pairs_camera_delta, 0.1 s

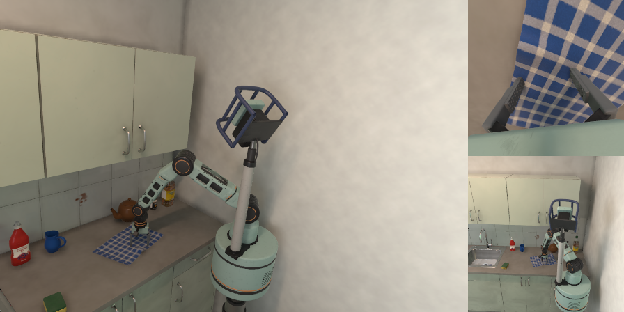R -537 500 1639, -14 94 31, -97 -7 -22, 79. Camera 1982, 14 -94 -31

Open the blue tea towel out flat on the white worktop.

position x=-26 y=-3 z=+4 rotation rx=-1.6 ry=+10.3 rz=+3.4 grip=+1
